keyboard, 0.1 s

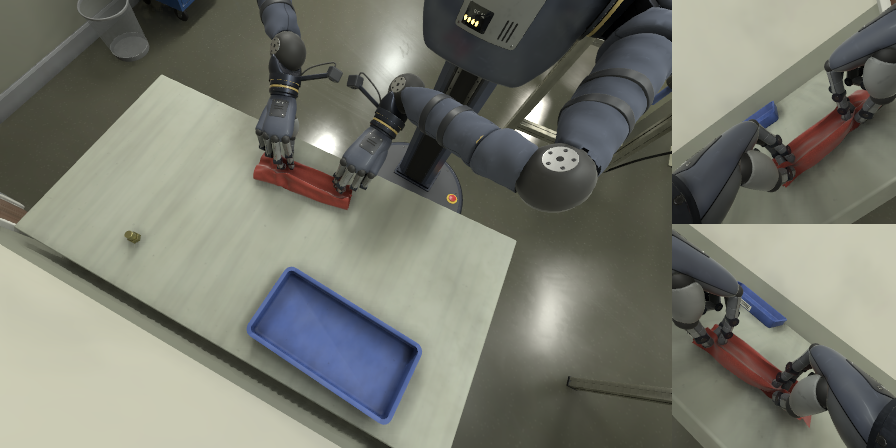R -80 628 391, 1 93 -38, -21 -37 -91, 3, tips 15 36 125, 24 51 126, 6 55 126, -10 40 66, -21 39 60. L 44 629 340, -27 93 -26, 50 36 79, 4, tips 15 -37 125, 24 -55 126, 7 -57 125, -10 -40 66, -22 -39 59. Camera 1536, 4 93 36, 100 -5 0

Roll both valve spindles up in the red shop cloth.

R> x3 thumb 0 1 0 middle 0 -1 0 L> d1 x4 thumb 0 -4 0 index 0 2 -1 middle 0 2 -1
